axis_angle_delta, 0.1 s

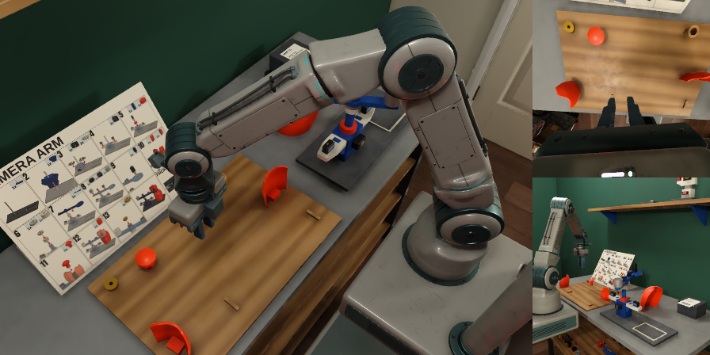R 441 323 203, 0 0 -100, 15 -99 0, 21. Base. Camera 50 613 946, 39 -49 -78, -78 -63 0

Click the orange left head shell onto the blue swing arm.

position: -1.9 5.1 -1.3; rotation: 0.12 0.10 -0.99 3.0
base: 0.0 0.0 0.0
